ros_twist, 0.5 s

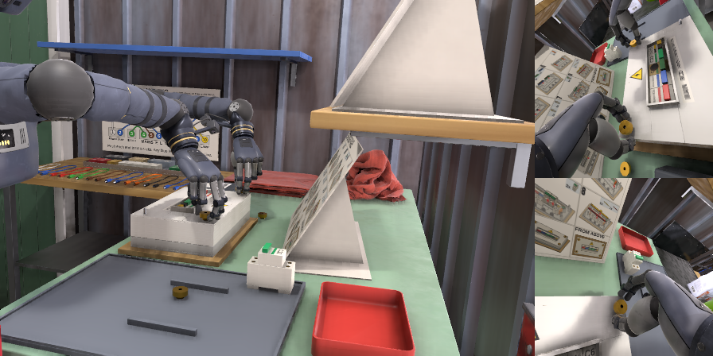R 574 -33 926, 1 1 -100, 78 -63 0, 34, tips 15 22 124, 24 71 126, 6 72 125, -10 40 66, -21 39 60. L 606 240 923, -1 0 -100, -36 93 1, 34, tips 15 -23 124, 24 -71 125, 7 -72 125, -10 -40 66, -22 -40 59. Base. Camera 774 -968 1192, -8 98 -19, 99 9 5

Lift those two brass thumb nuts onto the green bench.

right_twist: {linear: {x: -0.001, y: 0.000, z: 0.000}, angular: {x: 0.01, y: 0.00, z: -1.41}}
right_gripper: {position: 0.018}
right_thumb: {thumb_x: 0.000, thumb_y: 0.017, thumb_z: 0.000}
right_index: {index_x: -0.002, index_y: -0.018, index_z: 0.000}
right_middle: {middle_x: 0.000, middle_y: -0.019, middle_z: 0.000}
right_ring: {ring_x: 0.000, ring_y: 0.000, ring_z: 0.000}
right_little: {little_x: 0.000, little_y: 0.000, little_z: 0.000}
left_twist: {linear: {x: 0.000, y: 0.000, z: 0.000}, angular: {x: -0.03, y: 0.00, z: -1.43}}
left_gripper: {position: 0.022}
left_thumb: {thumb_x: 0.000, thumb_y: -0.010, thumb_z: 0.000}
left_index: {index_x: 0.000, index_y: 0.015, index_z: 0.000}
left_middle: {middle_x: 0.000, middle_y: 0.011, middle_z: 0.000}
left_ring: {ring_x: 0.000, ring_y: 0.000, ring_z: 0.000}
left_little: {little_x: 0.000, little_y: 0.000, little_z: 0.000}
cmd_vel: {linear: {x: 0.000, y: 0.000}, angular: {z: 0.000}}
